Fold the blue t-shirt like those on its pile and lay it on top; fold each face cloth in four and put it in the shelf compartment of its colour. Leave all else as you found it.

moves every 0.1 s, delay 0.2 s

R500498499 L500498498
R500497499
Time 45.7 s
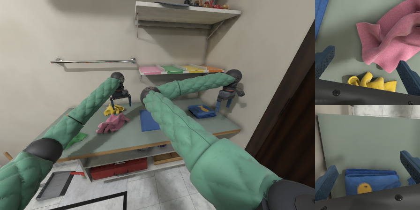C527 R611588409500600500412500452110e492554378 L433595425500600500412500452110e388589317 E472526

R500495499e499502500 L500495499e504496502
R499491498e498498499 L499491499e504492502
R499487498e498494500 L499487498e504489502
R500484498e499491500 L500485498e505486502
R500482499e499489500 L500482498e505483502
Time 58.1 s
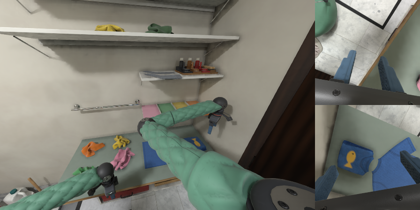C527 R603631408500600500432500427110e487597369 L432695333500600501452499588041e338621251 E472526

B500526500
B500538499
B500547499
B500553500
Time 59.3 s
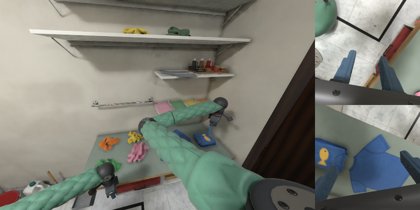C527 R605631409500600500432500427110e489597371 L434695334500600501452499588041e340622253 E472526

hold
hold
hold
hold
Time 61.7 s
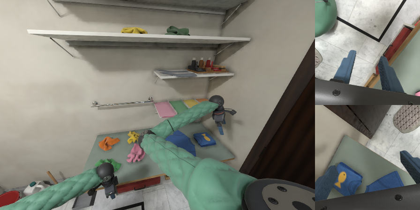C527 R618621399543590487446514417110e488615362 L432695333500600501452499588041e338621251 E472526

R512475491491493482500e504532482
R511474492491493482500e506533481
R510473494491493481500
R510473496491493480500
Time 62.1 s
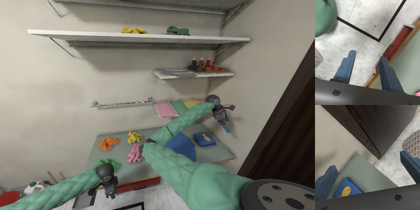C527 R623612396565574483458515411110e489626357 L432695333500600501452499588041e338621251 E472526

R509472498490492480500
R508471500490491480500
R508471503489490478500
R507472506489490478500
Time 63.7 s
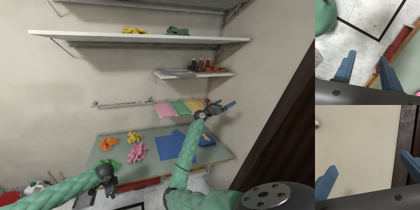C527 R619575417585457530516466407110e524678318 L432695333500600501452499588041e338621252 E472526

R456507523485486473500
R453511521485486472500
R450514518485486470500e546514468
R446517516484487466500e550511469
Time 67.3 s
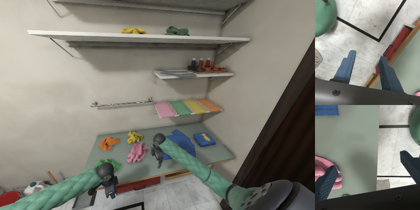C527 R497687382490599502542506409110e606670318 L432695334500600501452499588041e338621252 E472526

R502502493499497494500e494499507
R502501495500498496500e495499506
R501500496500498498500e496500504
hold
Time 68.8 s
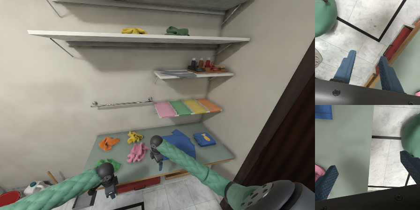C527 R498689379500600500548500412110e605669321 L432696334500600501452499588041e338621252 E472526

B506495496
B511489491
B516483487
B521478483
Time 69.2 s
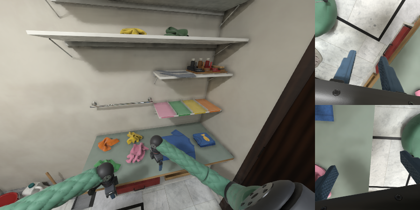C526 R498689380500600500548500412110e606669322 L432695335500600501452499588041e339622254 E472526

R502500501 B525474480
B529469476
B532466473
B535464471
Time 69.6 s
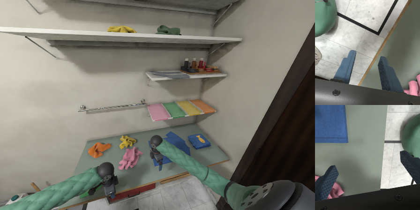C527 R498689380500600500548500412110e603669320 L432696334500600501452499588041e337622249 E472526

B536462471
B537461470
B537461469
B535463471
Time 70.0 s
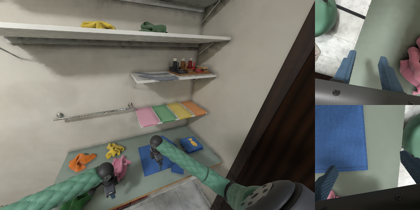C527 R498689379500600500548500412110e603669319 L432696334500600501452499588041e337622247 E472526

R500497497 B535463471
B532467474
B527472478
B524475480
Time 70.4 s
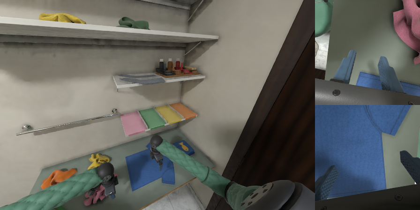C527 R498689378500600500548500412110e605669319 L432696333500600501452499588041e338621251 E472526

B519480484
B515485488
B509491493
hold
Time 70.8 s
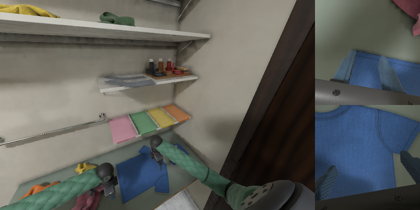C527 R498689378500600500548500412110e604669319 L432695333500600501452499588041e337621250 E472526

hold
hold
E507510
E525535
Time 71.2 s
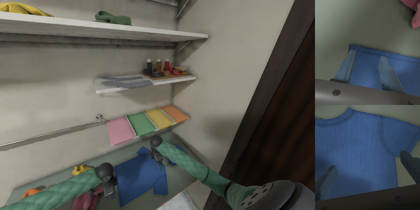C527 R498689379500600500548500412110e605669321 L432695333500600501452499588041e338621251 E472526

E547567
E564592
E567597
E555579
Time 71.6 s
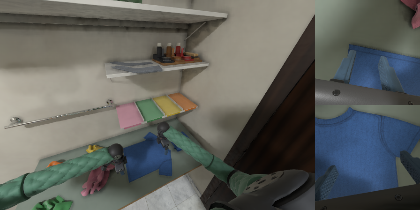C539 R521684379500600500534500406110e617664305 L449691344500600501466499594041e343617277 E480538

E534549
hold
hold
hold
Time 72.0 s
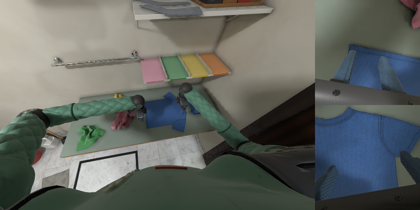C554 R549679376500600500516500401110e630659285 L471685355500600501484499599041e355611309 E491554

hold
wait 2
R500501485500500500460e514490501 L504500497500500500488
R500505471500500500460e532478499 L508502496
R502512458500500500460e538476490 L513506494
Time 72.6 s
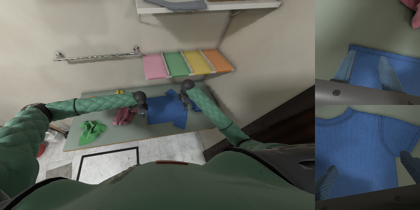C555 R549679375500600500515500401110e632657284 L472685355500600501484499599041e356611310 E491554

R503517453500500500460 L515510492
R503522453500500500468 L514515492500499500500
R502524458 L511518493
R499499499 L499499499500500500500
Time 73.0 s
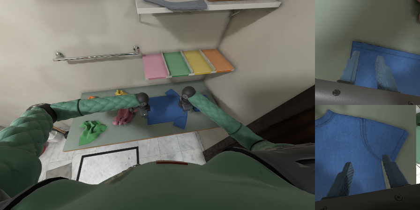C555 R550684361500600500515500401041e644651279 L477688353500600501485499599029e359614312 E491554

hold
R499499499
hold
hold
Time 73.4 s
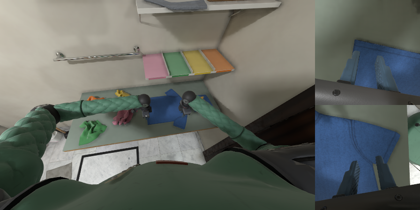C555 R550686357500600500515500401030e645651276 L478690353500600501484499599029e361616312 E491554

hold
B500505501
B500516500
B500530499
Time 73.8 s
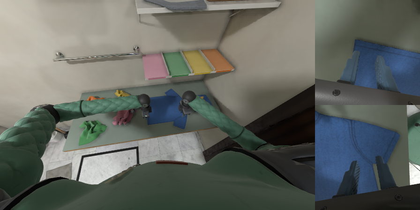C555 R550686357500600500515500401030e645651276 L478690353500600501484499599029e361616312 E491554

B500543499
B500550500
B500553499
B500551499
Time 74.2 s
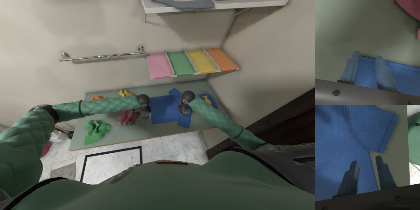C555 R548686356500600500515500401030e645651276 L476690353500600501484499599029e360615311 E491554

B500542500
B500529500
hold
hold
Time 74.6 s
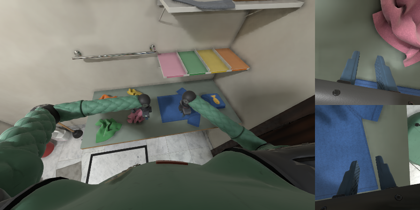C555 R552685357501600500515500401030e648651276 L480690353501600501484499599029e364616313 E491554

hold
hold
hold
hold
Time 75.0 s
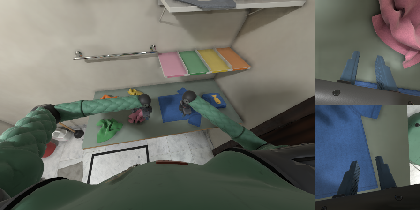C555 R550686357500600500515500401030e644651276 L478690353500600501484499599029e359616312 E491554

hold
hold
hold
R506509498 L510501500
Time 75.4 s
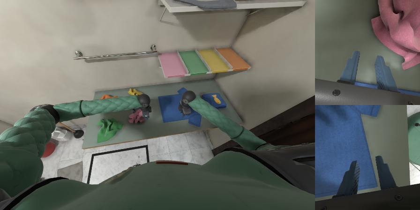C555 R551686357500600500515500401030e646651276 L478690353500600501484499599029e361616312 E491554

R512520497 L520504501
R521529495500499500500 L531507502
R527531494 L536510503500499500500
R531528492 L539513503
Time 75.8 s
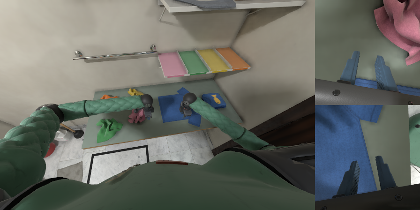C555 R554691356500600500516500401030e647650274 L484691354500600500484500599029e364617314 E491554

R532523491 L539515502
R535517490e519485482 L538515502
R537513488e521482481 L537516501e538513512
R538510486e523478482 L536518501e537512510
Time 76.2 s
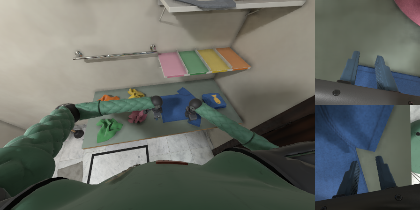C555 R566703353500600500516500401030e655644266 L499697355500600500483500599029e378624320 E491554

R536506487e522476486 L531518501
R529502489e517480489 L523516500
R521499491 L516511500
R510498494 L508505500
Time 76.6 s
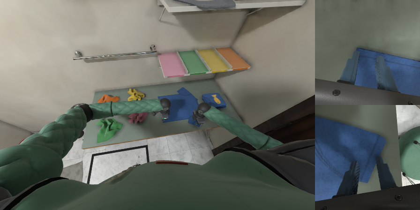C555 R582707349500600500516500401030e666632256 L514706356500600500483500599029e394630324 E491554

hold
hold
hold
R500499499
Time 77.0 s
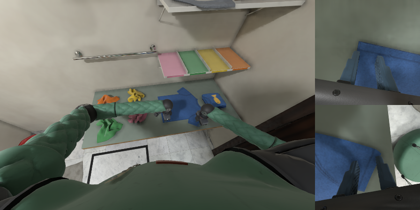C555 R585707347500600500516500401030e668630255 L516708356500600500483500599029e396631324 E491554

hold
R501499499
R500499499
hold
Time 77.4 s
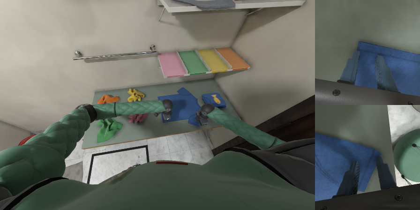C555 R586708347500600500516500401030e668630255 L517708356500600500483500599029e396631324 E491554

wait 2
R499501499 L500501498
R499503499 L500503498
R499504499500499499500 L499504498
R499504499 L498504499
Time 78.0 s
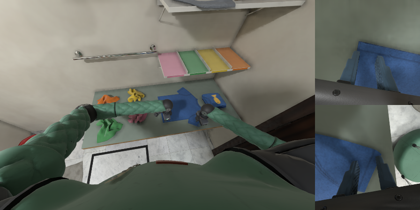C555 R586708347500600500516500401030e668630255 L517708356500600500483500599029e397631324 E491554

R499504499 L498505499
R499503499 L499504499
hold
L499501499
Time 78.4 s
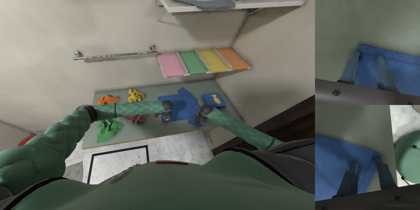C555 R585710347501600500517500401030e667631255 L516711356500600500483500599029e397632323 E491554

L499501499500499500497
R499501499 L499500499500499500490
L499501499499500500497
L499501499499500500505
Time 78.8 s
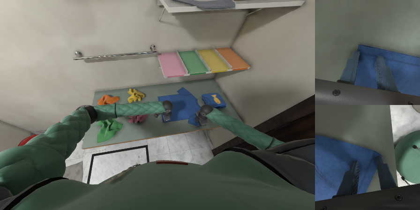C555 R586711348501600500517500401030e667631255 L517711356500600501482499598029e397633323 E491554

hold
hold
hold
hold
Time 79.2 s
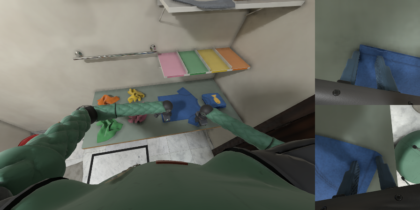C555 R586711348501600500517500401030e667631256 L517711356500600500482500598028e397633324 E491554

R499501499500500500497 L499501499500500500497
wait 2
R499501499500500500497 L499501499500500500497
hold
R499501498500500500497 L499500498500500500497
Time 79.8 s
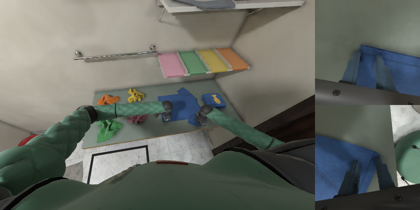C555 R586711348501600500517500401025e667631256 L517711357500600501483499598023e397633323 E491554

hold
R500501499500500500497 L499501499499500500497
hold
R500501499500500500497 L499501498500500500497
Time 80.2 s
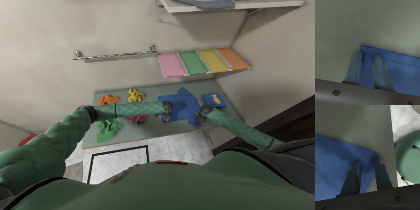C555 R585710348501600500517499401020e667631255 L517711357500600501483499598018e397633323 E491554

L499501498500500500500
R499501498500500500497 L499501498499500500497
hold
R500501498500500500497 L499501498500500500497
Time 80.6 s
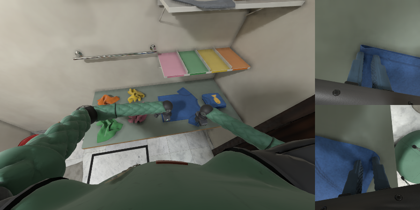C555 R586711348501600500517499401015e668631255 L517711357500600501483499598013e397633323 E491554

hold
R500501499500500500497 L499501498500500500497
hold
R499501499500500500497 L499501498499500500497
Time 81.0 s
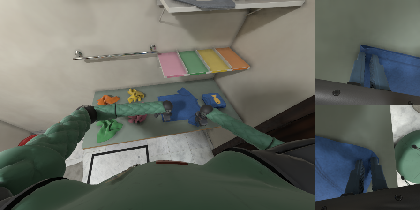C555 R586711348500600500517500401011e668631255 L517711357500600501483499598006e397633323 E491554

hold
R500501498500500500497
hold
hold
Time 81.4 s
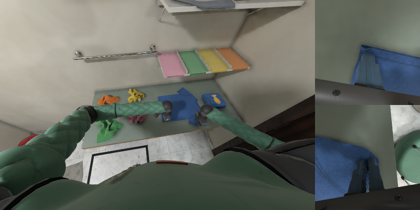C555 R585711348500600500517500401002e668631255 L517711357500600501483499598000e397633323 E491554

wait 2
L499500499
L499495498503500501500
L499490498505500501500
L499491498504500500500
hold
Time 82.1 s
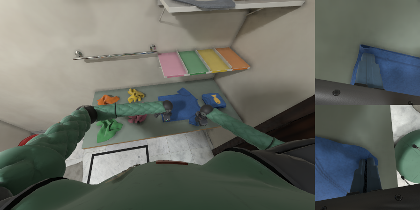C555 R586710348500600500517500401002e668631255 L517710356500600502483498598000e397632323 E491554

hold
hold
L500498498502500501538
L500498497504500501500
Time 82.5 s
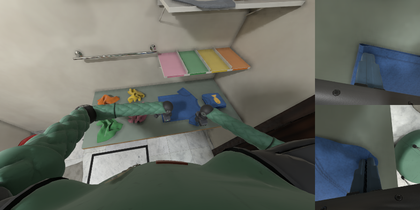C555 R586710348500600500517500401002e668631255 L516708356500600505483495598000e396632323 E491554

hold
L499500498
L499503499
L499506499
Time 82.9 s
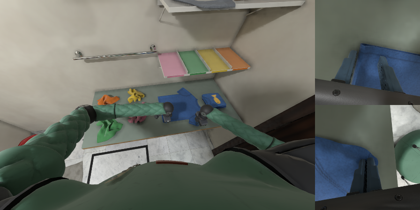C555 R586710348500600500517500401002e668631255 L517708355499600509483491598038e396632324 E491554

L499506499
L500504499
L500502499
hold
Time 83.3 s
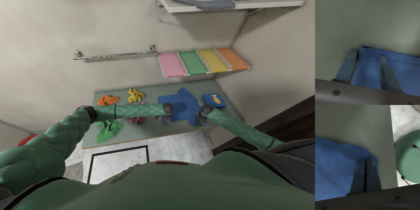C555 R586710348500600500517500401002e668631255 L516711355498600509483491598038e397633323 E491554

hold
L500502499501500500497
hold
L499502499
L499502500500500500497
hold
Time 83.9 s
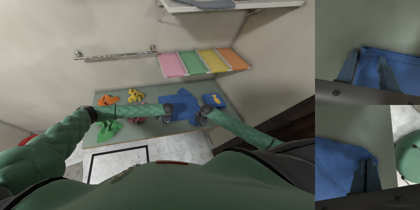C555 R586711348500600500517500401002e668631255 L517711355498600509483491598035e397633323 E491554

L499502501501499500497
hold
L499502501502500500497
hold
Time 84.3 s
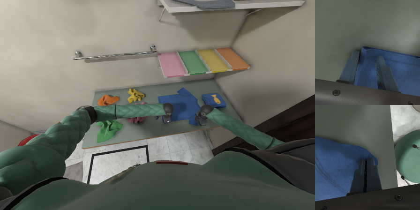C555 R586711348500600500517500401002e668631255 L517711355498600508483492598030e397633323 E491554

L499502501501500500497
hold
L499502501501499500497
hold
